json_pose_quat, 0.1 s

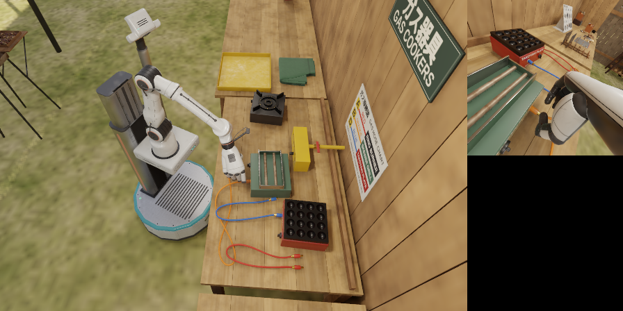R 595 2 918, 16 21 -97, 59 -80 -8, 12, tips 24 43 154, 25 90 156, 9 62 105, -14 57 93, -31 56 84. Base. Camera 984 -760 2212, -31 52 -80, 88 48 -2
{"arm": {"position": [0.595, 0.002, 0.918], "rotation": [0.077, -0.943, -0.306, -0.108], "gripper": 0.012, "thumb": [0.024, 0.043, 0.154], "index": [0.025, 0.090, 0.156], "middle": [0.009, 0.062, 0.105], "ring": [-0.014, 0.057, 0.093], "little": [-0.031, 0.056, 0.084]}, "base": [0.000, 0.000, 0.000]}

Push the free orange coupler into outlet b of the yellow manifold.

{"arm": {"position": [0.584, 0.001, 0.926], "rotation": [0.115, -0.916, -0.366, -0.115], "gripper": 0.011, "thumb": [0.024, 0.044, 0.155], "index": [0.025, 0.089, 0.156], "ring": [-0.014, 0.058, 0.093], "little": [-0.030, 0.056, 0.084]}}
